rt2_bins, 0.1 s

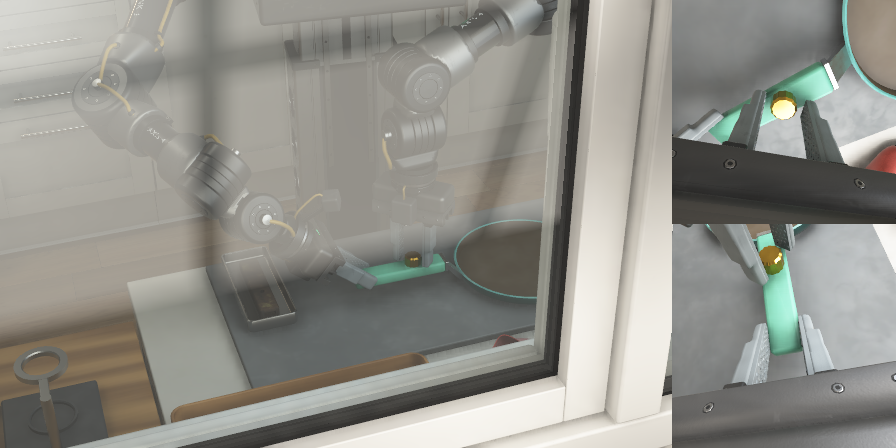R 536 -89 61, -9 76 -64, 99 12 0, 29. L 527 -12 78, 1 -1 -100, 59 81 0, 36. Camera 1884 -330 1003, -84 13 -53, 17 98 -4

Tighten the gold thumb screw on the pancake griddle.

0 128 128 128 128 128 128 255 128 128 128 128 127 152 172
